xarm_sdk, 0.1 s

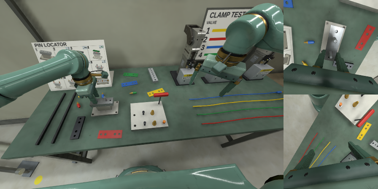R 400 -303 214, 0 0 -100, 63 78 0, 110. L 468 203 109, 0 0 -100, -100 -1 0, 33. Base. Camera 150 -7 500, 63 -6 -77, -10 -100 0
right.set_servo_cartesian([399.6, -302.5, 214.2, 179.9, -0.2, 141.0])
right.set_gripper_position(850)
left.set_servo_cartesian([468.1, 202.7, 108.6, 179.8, 0.2, -89.7])
left.set_gripper_position(253)
base.move(0.0, 0.0, 0.0)

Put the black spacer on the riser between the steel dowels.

right.set_servo_cartesian([399.8, -302.7, 214.1, 180.0, -0.2, 141.0])
left.set_servo_cartesian([468.6, 202.7, 121.1, 179.9, 0.1, -89.7])
